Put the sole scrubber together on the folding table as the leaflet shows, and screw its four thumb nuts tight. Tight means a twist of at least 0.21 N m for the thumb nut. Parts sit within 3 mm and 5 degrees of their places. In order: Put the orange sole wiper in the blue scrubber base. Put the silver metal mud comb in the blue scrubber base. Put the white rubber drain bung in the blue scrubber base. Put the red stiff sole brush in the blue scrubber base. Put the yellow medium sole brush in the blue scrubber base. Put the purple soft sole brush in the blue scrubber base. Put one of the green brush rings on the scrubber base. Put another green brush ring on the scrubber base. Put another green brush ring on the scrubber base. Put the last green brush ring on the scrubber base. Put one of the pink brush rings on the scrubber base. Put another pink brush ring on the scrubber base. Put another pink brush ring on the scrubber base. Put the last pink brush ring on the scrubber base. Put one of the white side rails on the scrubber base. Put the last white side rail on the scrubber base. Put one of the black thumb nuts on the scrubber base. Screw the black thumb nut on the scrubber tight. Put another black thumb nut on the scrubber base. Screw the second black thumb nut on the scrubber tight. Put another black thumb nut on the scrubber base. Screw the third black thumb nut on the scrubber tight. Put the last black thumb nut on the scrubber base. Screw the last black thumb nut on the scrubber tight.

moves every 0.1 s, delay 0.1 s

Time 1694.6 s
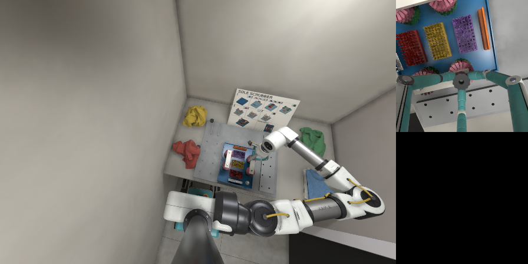C566 R588749316500600500589500546024t500481699i516508698m484509699e644656249

R498501499500562500500
R498501499500546499500
hold
hold
hold
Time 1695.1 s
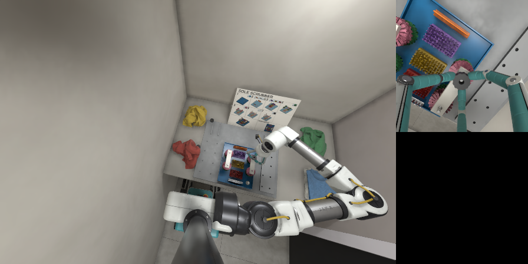C566 R589747316501600500598499481024t500481699i516509698m484509699e644653249

hold
Ri479483490m521482490
R498501500500511500500
R498501499501530500500
R498501499501549500500
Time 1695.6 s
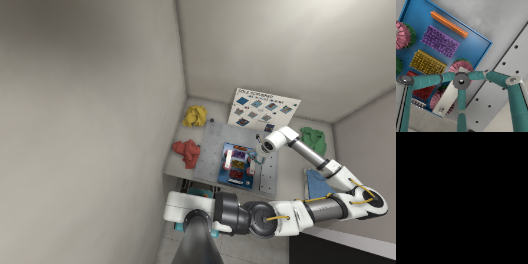C566 R589747316501600500595499470024t500481699i516509698m484509699e644653249

R498501499501560500500
R498501500500564500500
R498501500500565500500
R499501500500566500500e500499498
R499501500500566500500
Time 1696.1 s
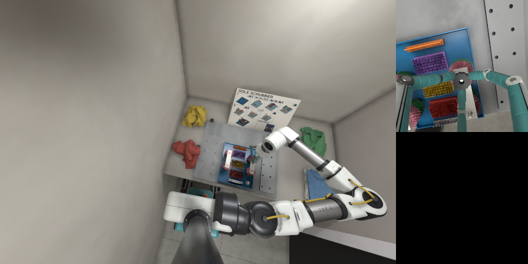C566 R590747315501600500548499412024t500481699i516509698m484509699e644654249

R499501500500566500500
R498501500500566500500
R499501500500555500500
R499501500500536500500
hold
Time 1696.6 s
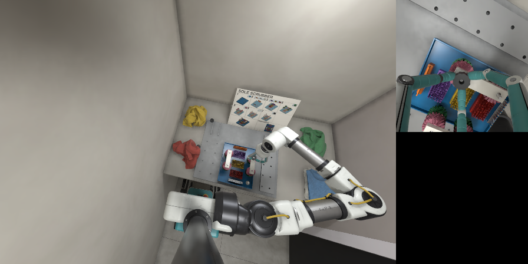C566 R590747314500600499462499408024t500481699i516508698m484509699e644655249

hold
hold
hold
R499501500500520500500
R499501500500540500500
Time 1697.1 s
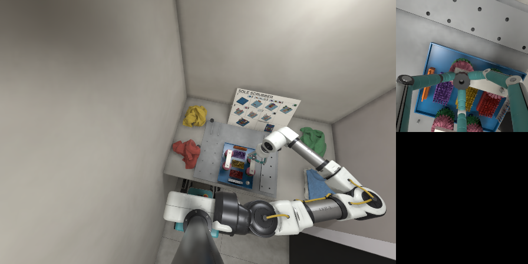C566 R590747314500600499454499411024t500481699i516508698m484509699e644655249

R499501500500557500500
R499501500500563500500e500499499
R499501500500565500500m520481490
R499501501500566500500
R499501500500566500500
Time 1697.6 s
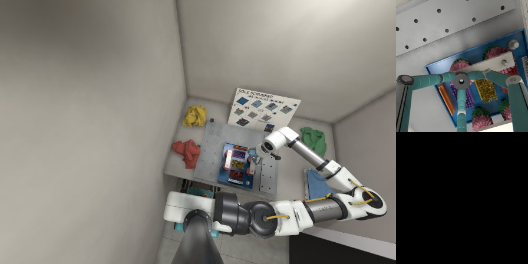C566 R589747314499600500403499474024t500481699i517508698m484508698e644654248

R500501500500566500500
R500501500500566500500i477484490m521484491
R500501500500563500500
R499501499500546500500e500498498
hold
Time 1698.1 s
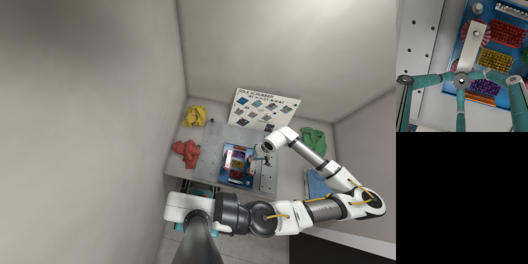C566 R588747314499600500414499552024t500481699i517508698m484507698e644655249

hold
R499501499m521486491
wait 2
Rt500510497i488492496m511493496
Rt500499500i499500500m500499500
Ri501500500m499500500
Rt500499500i501501500m498500500
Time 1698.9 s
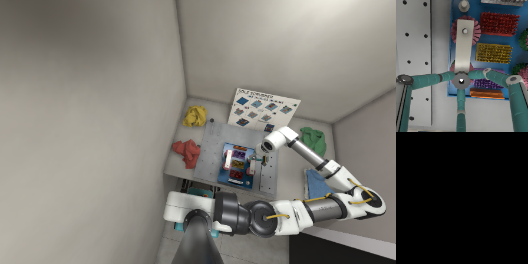C566 R588747314499600501423499563028t500479699i518509699m483508699e644655249

Rt500499500i501501500m498500500
Rt500498500i502501500m498501500
Rt500492500i507505500m493505500
Rt500493500m494506500
Rm495505501
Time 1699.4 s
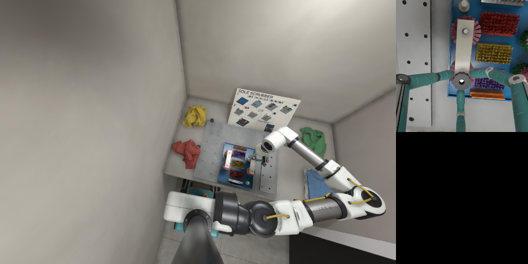C566 R588748314499600500423499563042t500472699i525513699m476512699e644655249

Rm498503501
R498498499500488500500i500501501
R498499499500466500500
R498499499500446500500t500500501
R498499499500433500500
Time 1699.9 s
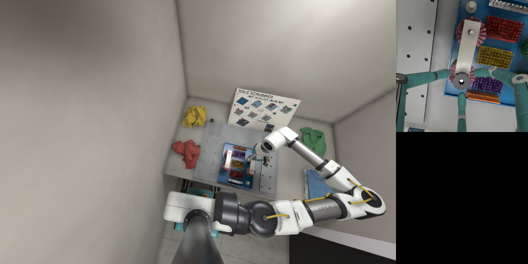C566 R588748314499600500408499539047t500470699i526515700m474515700e644655249

R498498499500428500500
R498499498500427499500
R499499498500426499500e500497497
R499499498500426499500
R499499498500426500500
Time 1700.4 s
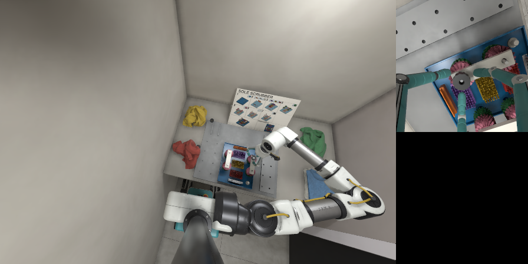C566 R589748314500600499412499452047t500470700i526515700m474515700e644656249

R499500498500426500500
R499499499500426500500
R499499499500426500500
R499498499500427500500
R500499499500427500500e501497497
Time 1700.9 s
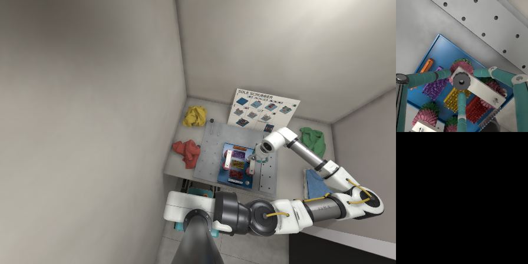C566 R590749315500600499496499400047t500470700i526515700m474515700e644656249

R500499499500426500500
R500498500500426500500
R500498499500426500500
R500499499500426500500
R500499499500426500500
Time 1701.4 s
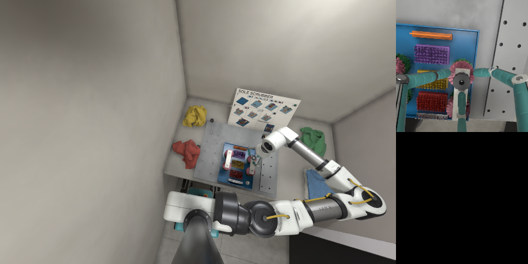C566 R590748316501600500589499454047t500470700i526515700m474515700e644655248

R499499500500426500500
R499499500500426500500e501497497
R499499500500426500500
R499499500500427500500
R499499501500427500500
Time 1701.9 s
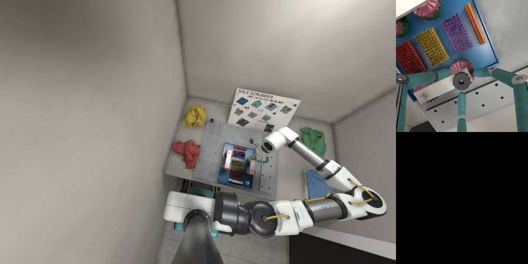C566 R588748316501600501585499552047t500470700i526515700m474515700e644654249

R498499500500426500500
R498499500500426500500
R498499500500426500500e500497499
R498499500500426500500
R498498500500438500500
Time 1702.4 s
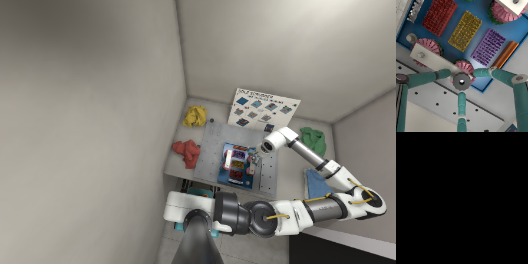C566 R588748315500600501499499600047t500470700i526515700m474515700e644654249

R498499499500460500500
hold
hold
hold
hold
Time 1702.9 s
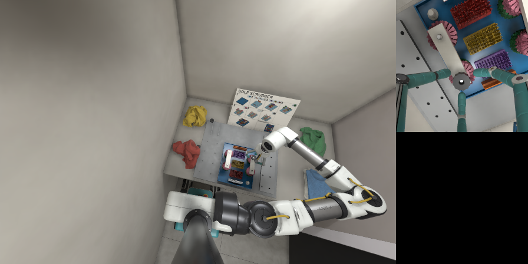C566 R588749315499600501465499594047t500470700i526515700m474515700e644654249

Rt500504500i497498500m503499500
Rt500509500i492495500m508496500
Rt500513500i489494500m511494500
Rt500512500i489494500m511494500
Rt500504498i496498498m503498498
Rt500510495i488492494m510494495
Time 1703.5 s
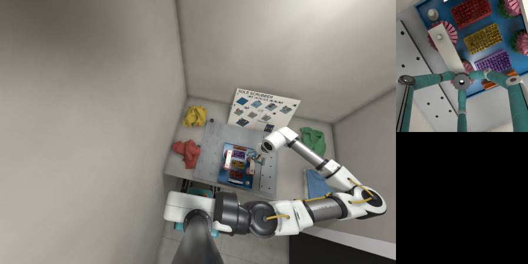C566 R588749314499600501465499594027t500480701i518511701m484510700e644654249

Rt500517493i479487490m519488491
Rt500514495i483489493m515491494
Ri485489494m514492495
Rm513492495
R499498500500504500500
R499498500500523500500
R499497499500545500500
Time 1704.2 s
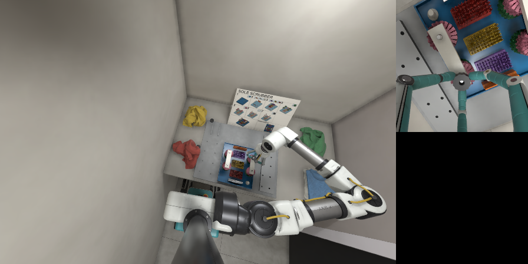C566 R587749315499600501467499594025t500480699i517510699m485509698e644654249

R499498499500562500500
R499498499500570499500
R499498499500573499500i484490494m512490495
R498498499500574500500e500499497
R498497499500575500500
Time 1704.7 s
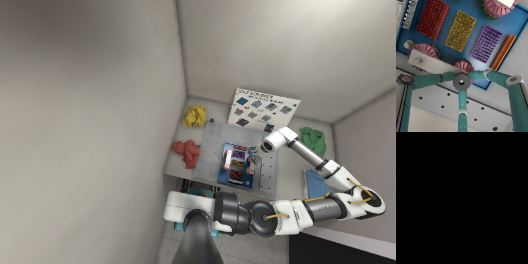C566 R588749315500600500550499586025t500480699i517509699m486510698e644655249

R499498499501575500500
R499498498501575500500
R499498498500574500500
R499498499500574500500m511489495
R498497499500574500500e501499497
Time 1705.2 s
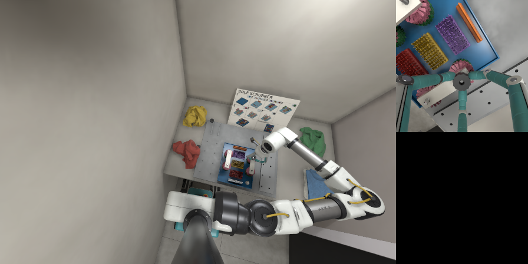C566 R589750316500600500600500501025t500480699i517509699m485510698e644656248

R498497499500574499500
R498497499500571500500
R498497499500552500500
hold
hold
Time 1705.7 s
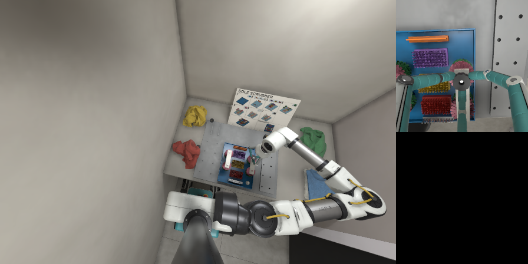C566 R590748315500600500561499421025t500480699i517510699m485509698e644655248

hold
hold
hold
R498498499500523500500
R498498499500546500500
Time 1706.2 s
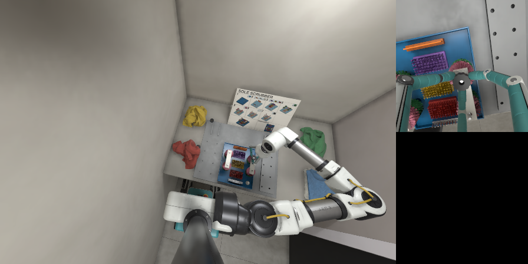C566 R590748315501600499553499415025t500480699i517510699m485509698e644655248

R498498499500565500500
R498498499500572500500e500498497
R498498499500574499500
R498498499500574499500
R498498500500574500500
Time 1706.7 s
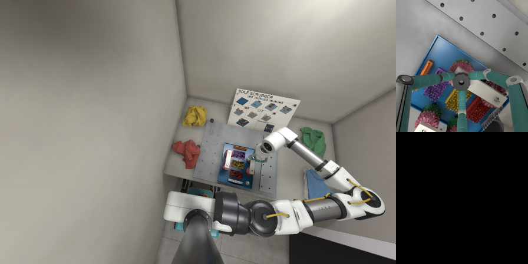C566 R590749314500600499462499408025t500480699i517509699m485509698e644656249

R499498500500574500500
R499498500500575500500
R499498500500575500500
R499498500500575500500e500498498
R499498500500574500500i485489494m511489495
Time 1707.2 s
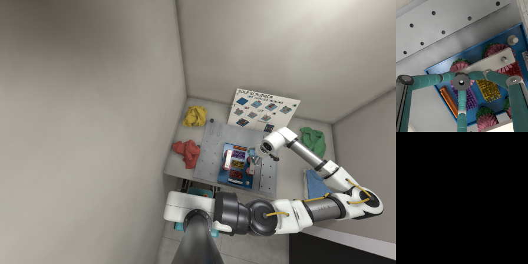C566 R589749313499600499403499475025t500480699i517509699m485509698e644657249

R500498500500574500500
R500498500500570500500
R500498500500552500500
hold
hold
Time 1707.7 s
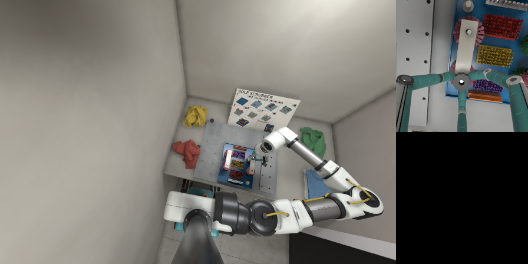C566 R588749314499600500421499562025t500480699i517509699m485509698e644657249

Rt500515496i483488493m512487495
Rt500514496i485488493m510488495
Rt500515496i483488493m511487495
Rt500507498i491494497m506494498
Rt500501500i500501500m500501500
Rt500499500i501501500m499501500
Rt500498500i501501500m498501500
Rt500498500i501500500m498500500
Rt500498500i502501500m497501500
Rt500494500i506504500m493504500
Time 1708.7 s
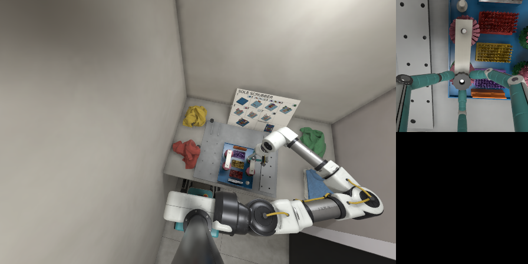C566 R588749314499600500425499566030t500478699i519511699m483510699e644657249

Rt500494500m493504500
Rt500495500m494503501
hold
R498499499500488499500
R498499499500466499500
